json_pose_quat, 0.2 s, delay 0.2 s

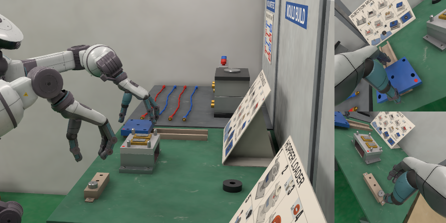R 541 -505 930, 1 1 -100, 96 26 1, 49, tips 21 23 153, 34 92 154, 9 92 155. L 714 61 871, 1 0 -100, -97 25 -1, 118, tips 22 11 153, 34 -127 155, 9 -127 155. Camera 597 -1798 1381, 12 96 -25, 99 -13 -1
{"right": {"position": [0.541, -0.505, 0.930], "rotation": [0.001, 0.607, 0.795, 0.005], "gripper": 0.049, "thumb": [0.021, 0.023, 0.153], "index": [0.034, 0.092, 0.154], "middle": [0.009, 0.092, 0.155]}, "left": {"position": [0.714, 0.061, 0.871], "rotation": [0.003, -0.610, 0.792, -0.002], "gripper": 0.118, "thumb": [0.022, 0.011, 0.153], "index": [0.034, -0.127, 0.155], "middle": [0.009, -0.127, 0.155]}}

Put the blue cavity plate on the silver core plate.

{"right": {"position": [0.541, -0.506, 0.930], "middle": [0.009, 0.092, 0.154]}, "left": {"position": [0.713, 0.061, 0.849], "index": [0.034, -0.126, 0.155]}}
